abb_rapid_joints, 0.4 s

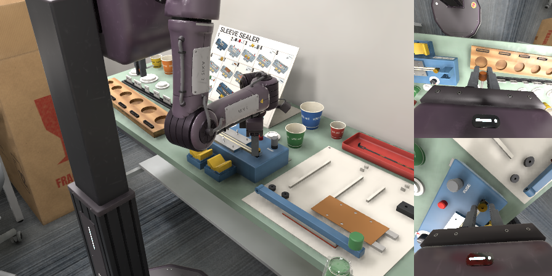R joints -16 7 -6 104 -54 -85 -68, 322 -158 81, 0 -1 -100, -76 -65 1, 29. L joints 56 87 -86 138 -70 -23 134, 249 295 230, 0 0 -100, 5 100 0, 17. Torso joints 948. Base. Camera -479 -870 779, 56 65 -52, 73 -68 -6
T_ROB_R: MoveAbsJ [-16.5,6.7,-6.2,104.2,-54.3,-85.2,-68.2], vmax, fine, tool0;
T_ROB_R: g_MoveTo 28.8;
T_ROB_L: MoveAbsJ [56.3,87.2,-86.4,138.2,-70.0,-22.9,133.8], vmax, fine, tool0;
T_ROB_L: g_MoveTo 16.7;
Set_torso [947.5];
Set_base [0.0,0.0,0.0];

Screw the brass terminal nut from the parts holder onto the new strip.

T_ROB_R: MoveAbsJ [-16.8,7.3,-6.4,104.6,-54.2,-84.5,-68.0], vmax, fine, tool0;
T_ROB_R: g_MoveTo 0.0;
T_ROB_L: MoveAbsJ [56.3,87.2,-86.5,138.3,-70.0,-22.9,133.8], vmax, fine, tool0;
T_ROB_L: g_MoveTo 0.0;
